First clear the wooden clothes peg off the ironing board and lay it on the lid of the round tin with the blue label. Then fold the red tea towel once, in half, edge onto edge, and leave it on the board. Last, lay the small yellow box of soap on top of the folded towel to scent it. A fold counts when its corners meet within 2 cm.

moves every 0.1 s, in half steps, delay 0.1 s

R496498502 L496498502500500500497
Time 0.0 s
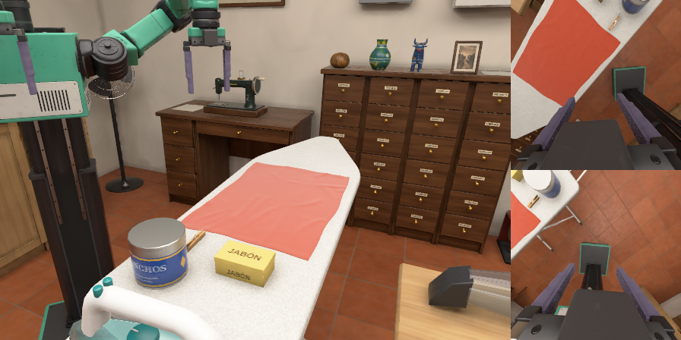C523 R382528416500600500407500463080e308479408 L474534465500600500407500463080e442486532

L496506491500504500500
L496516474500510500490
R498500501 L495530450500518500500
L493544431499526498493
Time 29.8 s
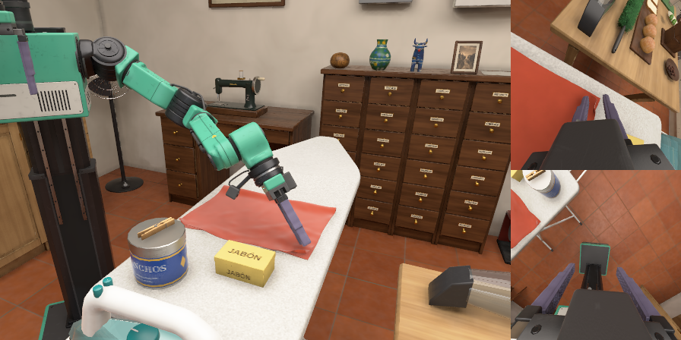C523 R382528416500600500407500463080e308479408 L529599393548578459506451413026e454547474

L508504477
L500510485
L495512489
L496508495
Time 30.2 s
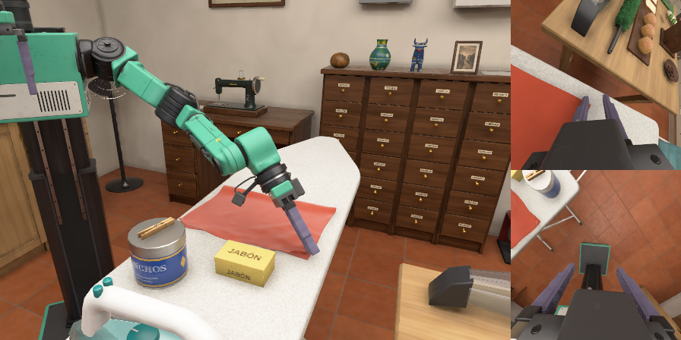C523 R382528416500600500407500463080e308479408 L531601388548578460506451413026e451545465

hold
hold
hold
L492488501506504500500
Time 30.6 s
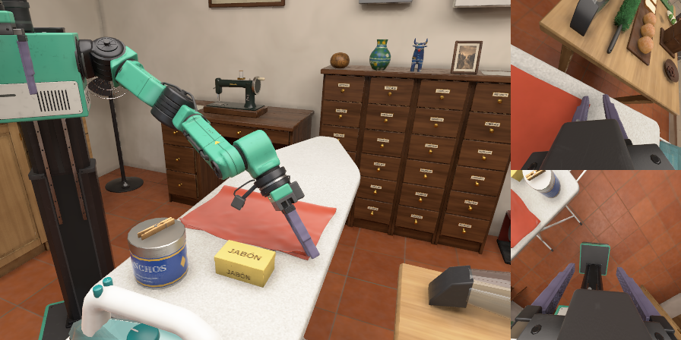C523 R382528416500600500407500463080e309479408 L531601388548578460506451413026e450544465

L488472503512510502500
L484454504516516502500
L474442506521520504506
L464444506525524503500
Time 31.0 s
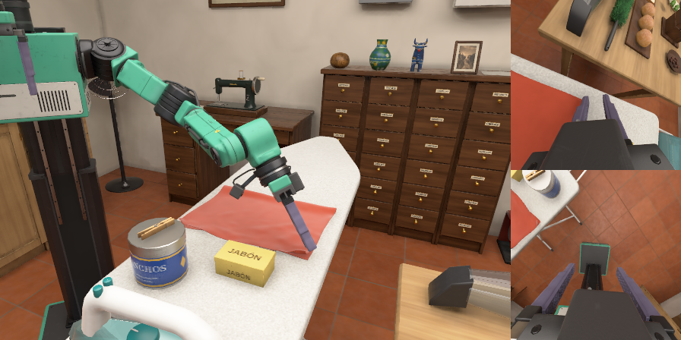C523 R382528416500600500407500463080e308479408 L528591388542584465495464407032e453541465

L455452506525524503521
L443464504526524505500
L434474503528524504516
L428482504528524504500e501492497
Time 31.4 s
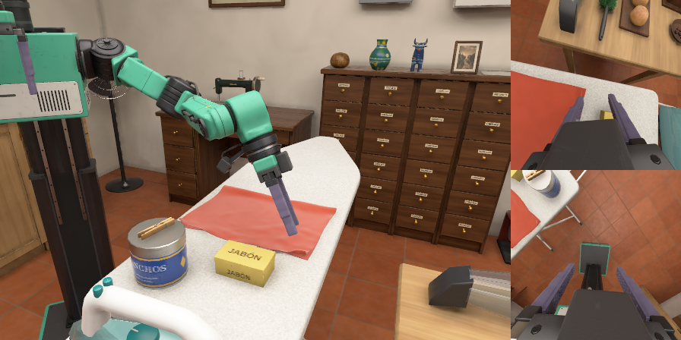C523 R382528416500600500407500463080e308479408 L518585388536589473480479404063e454539465

L424486503526522505512
L426486505524522505500
L432488504523520503505
L449492502519516503500
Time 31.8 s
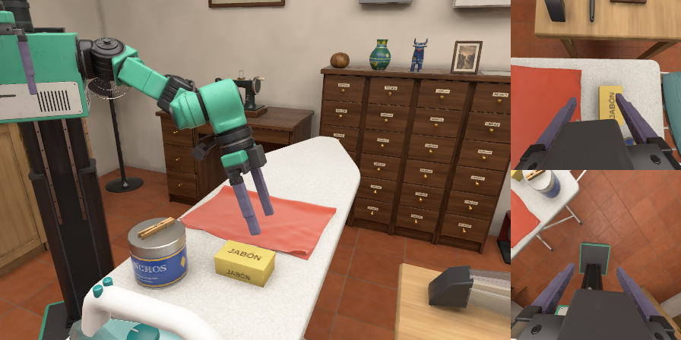C523 R382528416500600500407500463080e309479408 L502582389530594485463497407080e454538465

L466494501512510502500
L482496503505504502500
hold
hold
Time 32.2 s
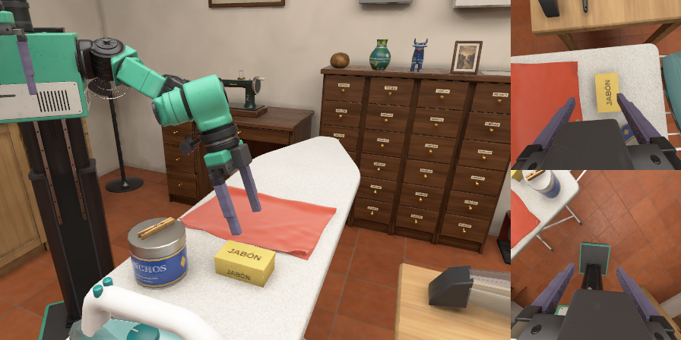C523 R382528416500600500407500463080e309479408 L499582389528595488461500408080e453538464

L496498502
hold
hold
L492512490
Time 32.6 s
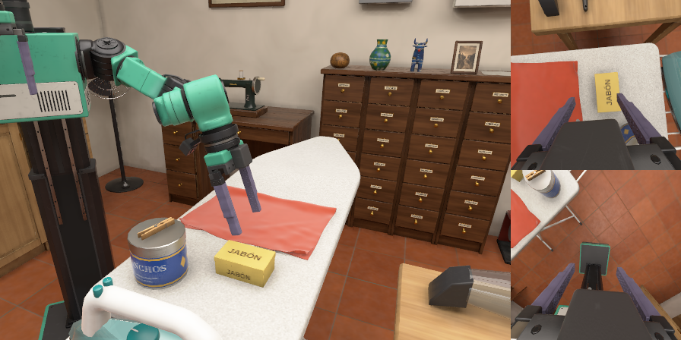C523 R382528416500600500407500463080e308479408 L499582389528595488461500408080e453538464

L485528480
L483544475
L483552475
L489552483
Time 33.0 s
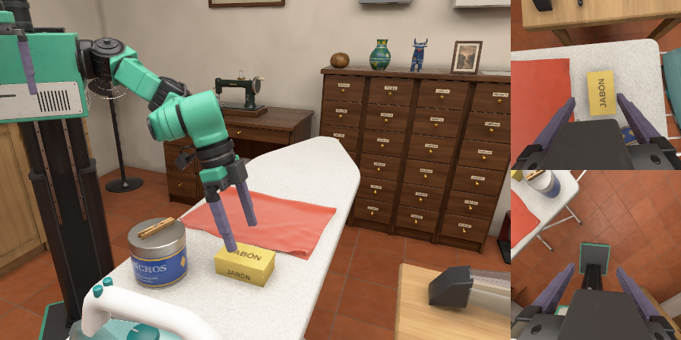C523 R382528416500600500407500463080e309479408 L496591383528595488461500408080e449540458

L493548494
L496540500
L497530503
L497516503
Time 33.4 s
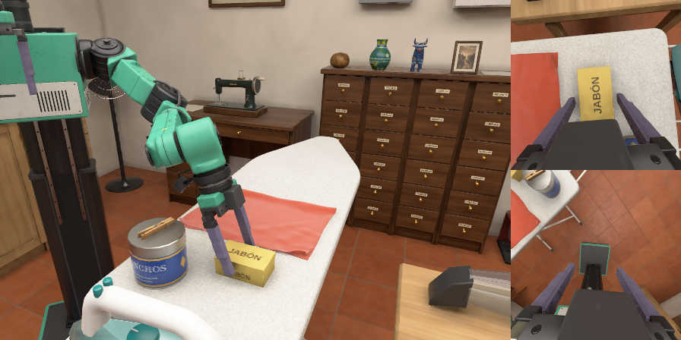C523 R382528416500600500407500463080e308479408 L496600382528595488461500408080e446542457

hold
hold
L496498502500500500460
L497498503500500500460
L497496503500500500460
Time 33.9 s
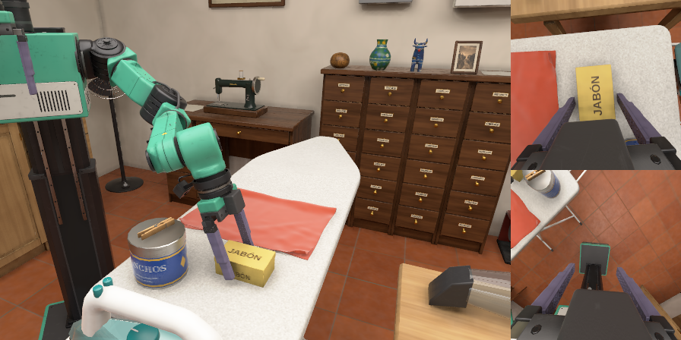C523 R382528416500600500407500463080e308479408 L496601382528595488461500408080e446542457

L499496503500500500460
L498496501499500498490
L496498502499500498490
L497498503500500500490
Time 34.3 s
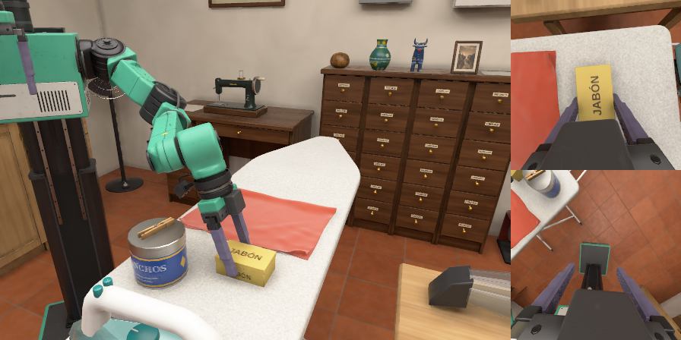C523 R382528416500600500407500463080e308479408 L496601382529595488461500408059e446542457

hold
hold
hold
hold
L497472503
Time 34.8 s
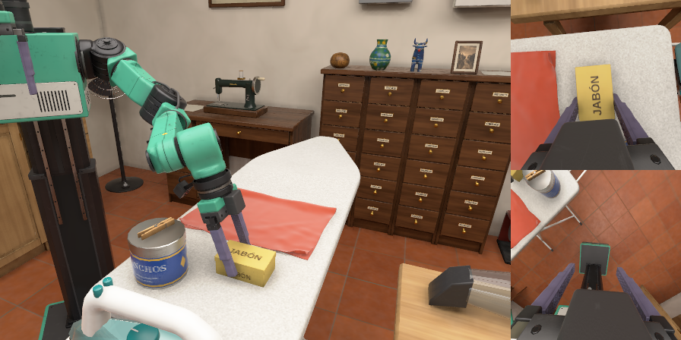C523 R382528416500600500407500463080e308479408 L496601382528595488461500408059e446542456

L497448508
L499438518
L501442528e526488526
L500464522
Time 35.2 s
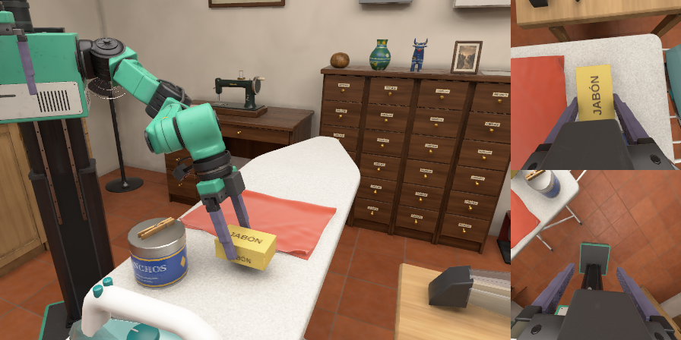C523 R382528416500600500407500463080e308479408 L496589386529595487461500408061e451541461

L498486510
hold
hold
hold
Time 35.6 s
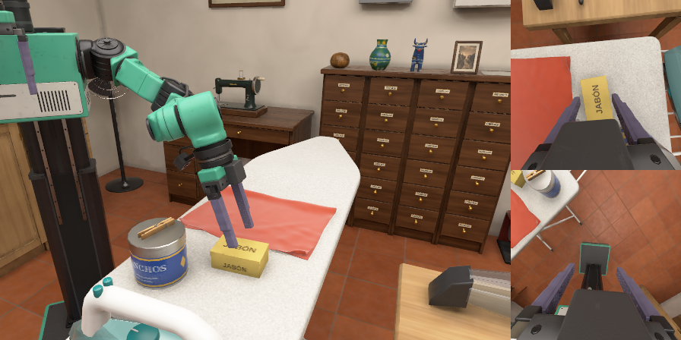C523 R382528416500600500407500463080e309479408 L496589386528595488461500408060e451540462

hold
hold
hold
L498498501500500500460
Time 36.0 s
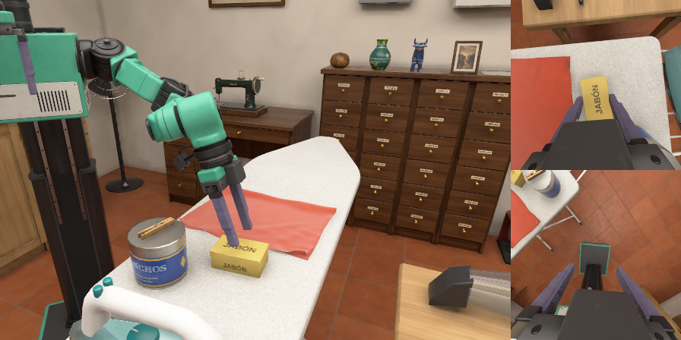C523 R382528416500600500407500463080e308479408 L496589386528595488461500408049e451540462

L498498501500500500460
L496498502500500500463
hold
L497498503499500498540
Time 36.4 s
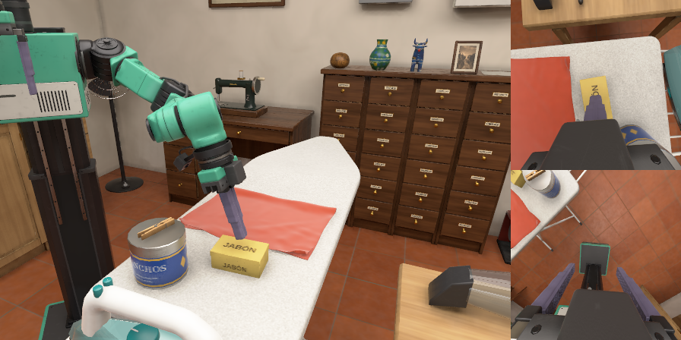C523 R382528416500600500407500463080e308479408 L496589386528595488461500408000e451540462

L497498503499500498540
L498498501500500500540
L498496501500500500540
L496496502500500500540
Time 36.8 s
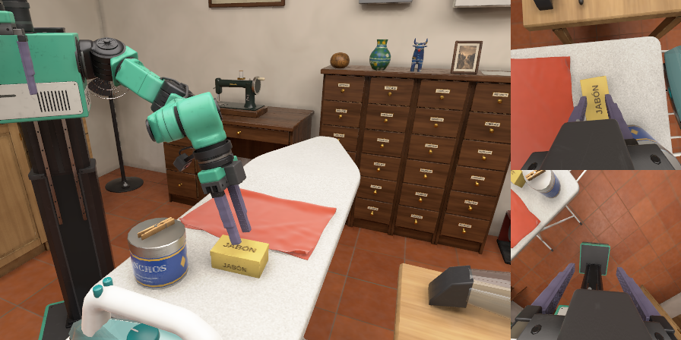C523 R382528416500600500407500463080e308479408 L496589386528595488461500408044e451540462

L497498503500500500536
hold
hold
L496500502501498502500
L494506502502496504500
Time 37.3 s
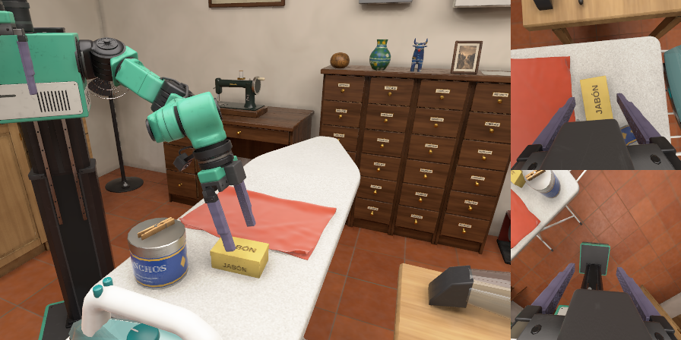C523 R382528416500600500407500463080e308479408 L496589386528595488461500408080e451540462

L493514503503494507500
L491522504503492507500
L493530503503492507500
L495538504
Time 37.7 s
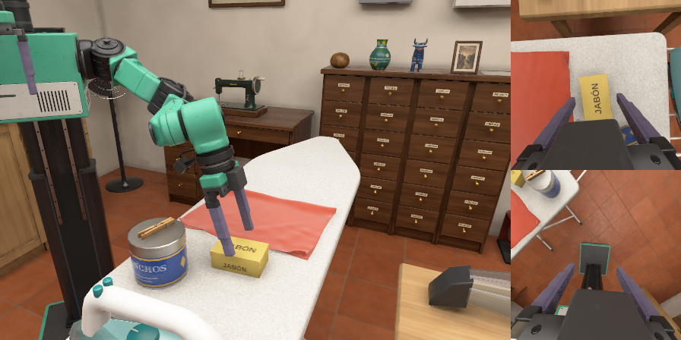C523 R382528416500600500407500463080e308479408 L495594386523597492466500406080e449540458

L496538502
L497532503
L499522503
L499510503
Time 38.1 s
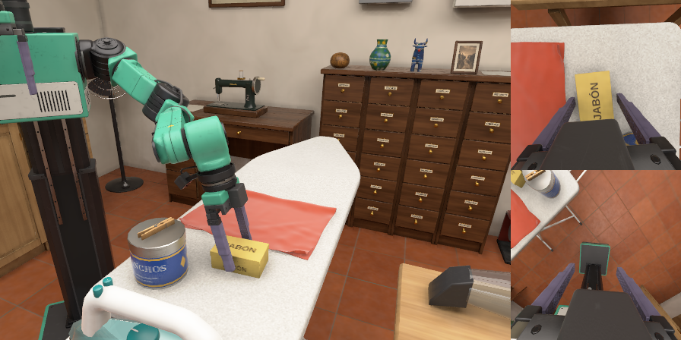C523 R382528416500600500407500463080e309479408 L495602386523597492466500406080e447542457

hold
hold
L496498502500500500460
L497498503500500500460
L496496502499500498460
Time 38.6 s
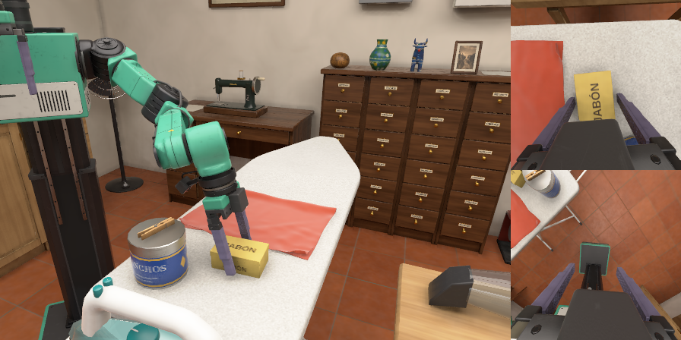C523 R382528416500600500407500463080e308479408 L495602386523597492466500406062e447542457

L497496503499500498460
L497496503500500500490
L497498503500500500490
L496498502500500500490
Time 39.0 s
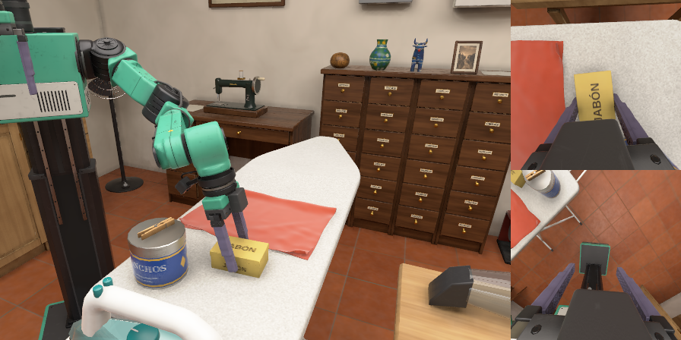C523 R382528416500600500407500463080e308479408 L495602386523597492466500406059e447542458

hold
hold
hold
hold
L497472503
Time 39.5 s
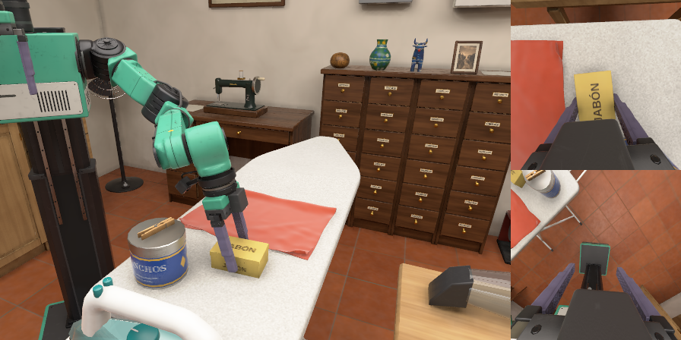C523 R382528416500600500407500463080e308479408 L495602386523597492466500406059e447542457

L498448505
L501438517
L501442528
L500464522
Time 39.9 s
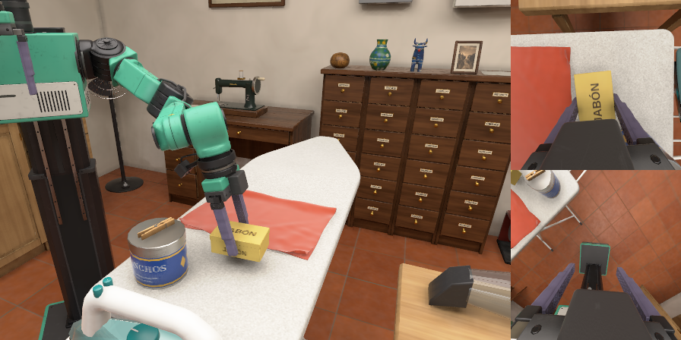C523 R382528416500600500407500463080e308479408 L496591389523597492466500406059e451541462

L499486509
hold
hold
hold
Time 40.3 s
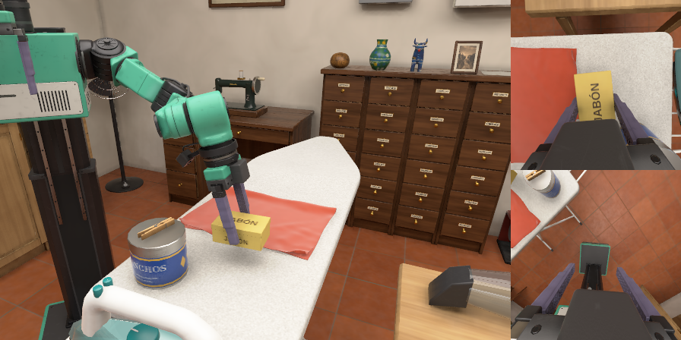C523 R382528416500600500407500463080e309479408 L496590390523597492466500406059e451540462

hold
L503496533
L511498563e529510566
L517500588
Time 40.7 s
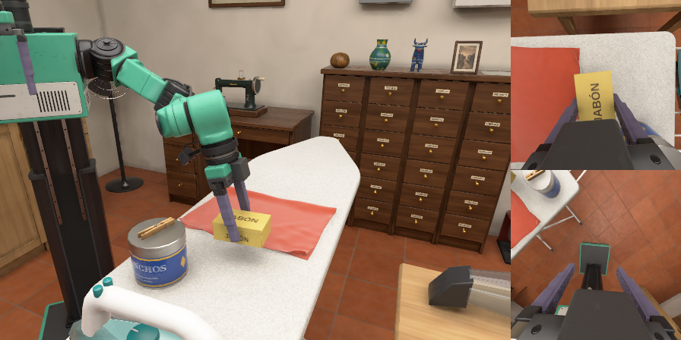C523 R382528416500600500407500463080e308479408 L498590398524597492466500406059e455542469

L518500601
L520500606
L520500606
L519504603
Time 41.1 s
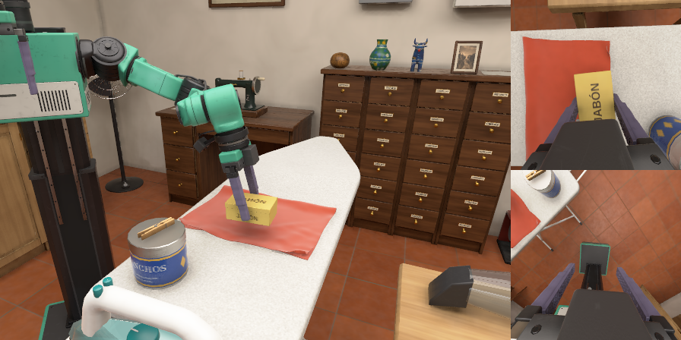C523 R382528416500600500407500463080e308479408 L502590417523597491466500406059e461540492

L515510593
L508530562
L503548529
L499548509
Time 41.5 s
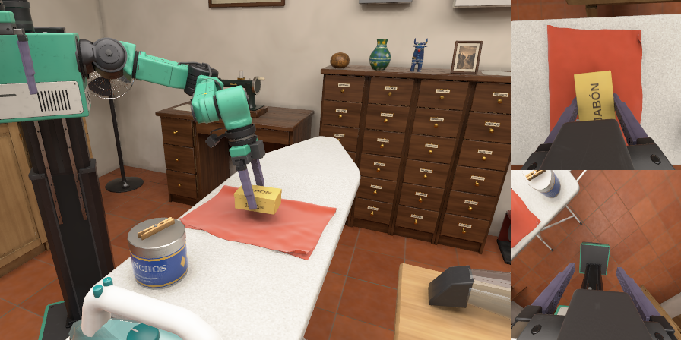C523 R382528416500600500407500463080e308479408 L505597431523597492466500406059e462534504

L497534503
L496514502
hold
L497496503
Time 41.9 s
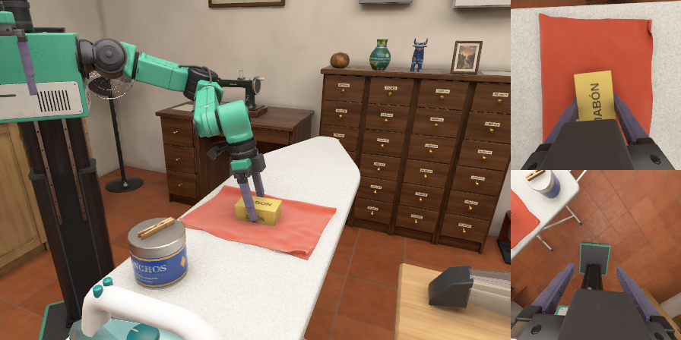C523 R382528416500600500407500463080e308479408 L505602431523597492466500406059e462535504

hold
L498498501500500500517
hold
hold
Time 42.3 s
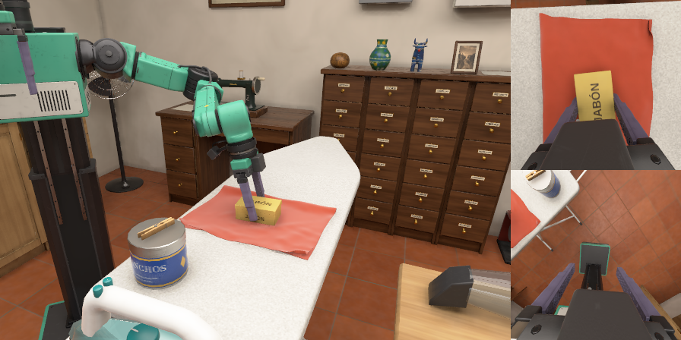C523 R382528416500600500407500463080e308479408 L505602431523597492466500406076e462535504

hold
L497494503
L495474504
L494450502500500500504
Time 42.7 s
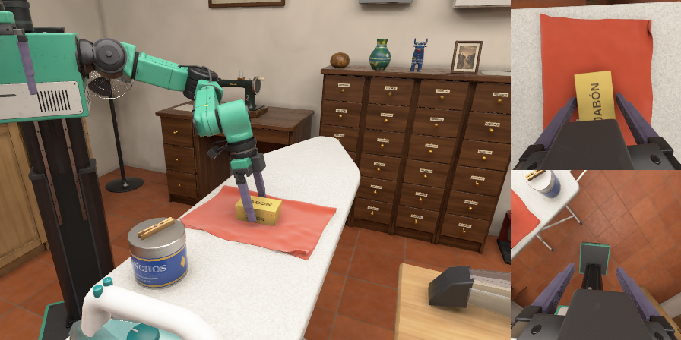C523 R382528416500600500407500463080e308479408 L504598431523597492466500406080e462534505

L489424505
L482408509
L468402522500500500500
L454406530
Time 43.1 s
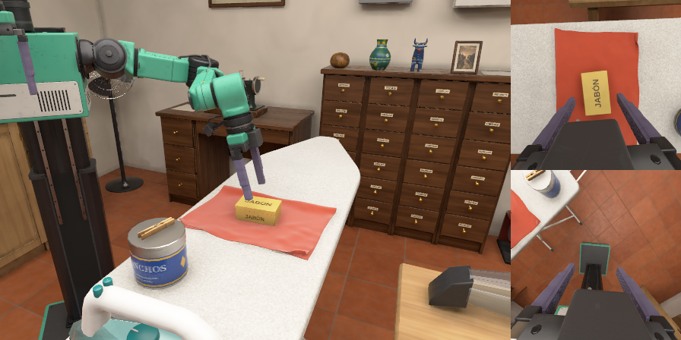C523 R382528416500600500407500463080e308479408 L501582433523597492466500406080e463523509

L445414536e486382538
L447422535e478410535
L459442528e479444528
L473462518
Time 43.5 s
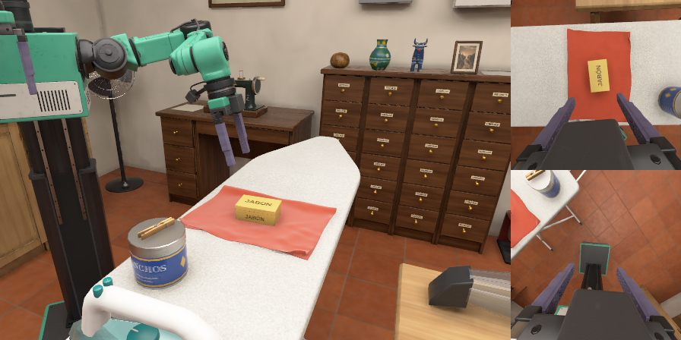C523 R381528416500600500407500463080e308479408 L491566439524597491466500406080e459502517

L484482509
hold
hold
hold
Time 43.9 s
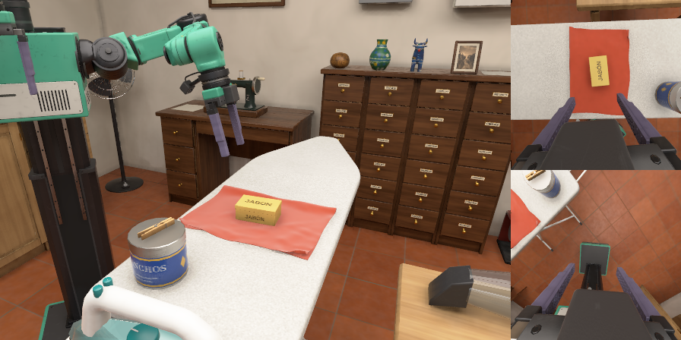C523 R382528416500600500407500463080e309479408 L490564440523597492466500406080e458500518

hold
hold
hold
L499498503
hold
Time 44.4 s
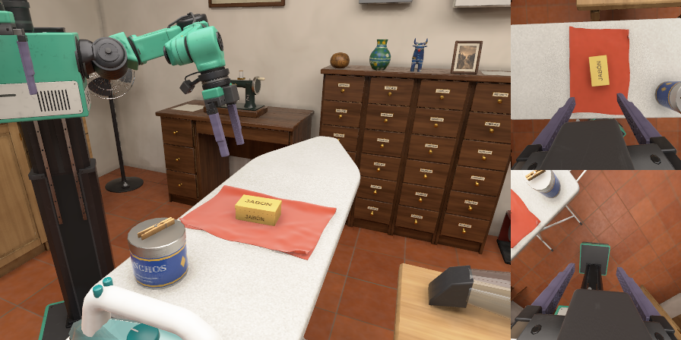C523 R382528416500600500407500463080e308479408 L490564440523597492466500406080e458500518

hold
hold
hold
hold
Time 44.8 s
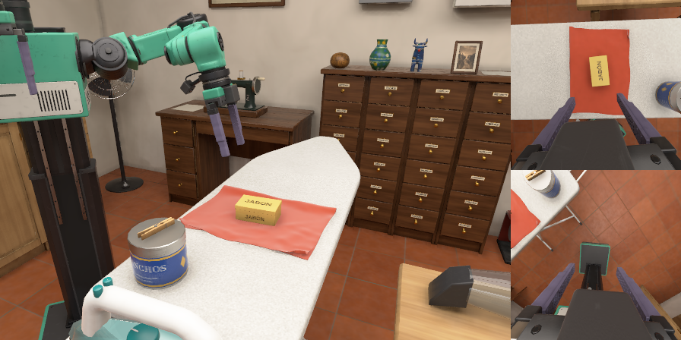C523 R382528416500600500407500463080e308479408 L490564440523597492466500406080e458500518

hold
hold
hold
hold
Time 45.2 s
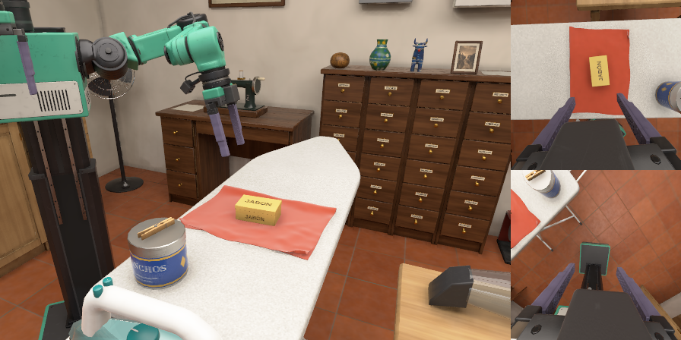C523 R382528416500600500407500463080e308479408 L490564440523597492466500406080e458500518

done
